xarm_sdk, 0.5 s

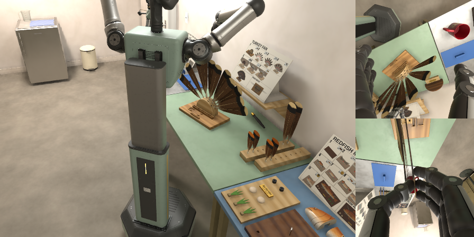R 489 -169 431, 12 36 -93, -85 52 9, 0, tips 0 -8 145, 23 7 146, 0 7 146, -23 7 147. L 479 200 563, 0 0 -100, 99 16 0, 126, tips 0 76 145, 23 -74 147, 0 -74 147, -23 -74 147. Base. Camera -1320 -554 1120, 80 25 -54, 31 -95 1
right.set_servo_cartesian([488.9, -168.6, 430.7, 174.6, 21.7, -123.4])
right.set_gripper_position(0)
right.move_thumb(0.0, -8.0, 144.6)
right.move_index(23.0, 7.1, 146.0)
right.move_middle(0.0, 6.8, 146.4)
right.move_ring(-23.0, 6.8, 146.6)
left.set_servo_cartesian([478.7, 199.7, 563.0, -179.8, 0.2, 99.1])
left.set_gripper_position(850)
left.move_thumb(0.0, 75.7, 144.9)
left.move_index(23.0, -74.1, 146.5)
left.move_middle(0.0, -74.1, 146.5)
left.move_ring(-23.0, -74.1, 146.5)
base.move(0.0, 0.0, 0.0)

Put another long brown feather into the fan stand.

right.set_servo_cartesian([490.4, -166.4, 426.4, 174.6, 21.7, -123.3])
right.move_thumb(0.0, -2.0, 142.6)
right.move_index(23.0, 2.8, 144.3)
right.move_middle(0.0, 2.2, 144.5)
right.move_ring(-23.0, 1.8, 144.6)
left.set_servo_cartesian([479.2, 199.6, 562.8, -179.7, 0.1, 99.1])
base.move(-0.1, 0.0, 0.0)
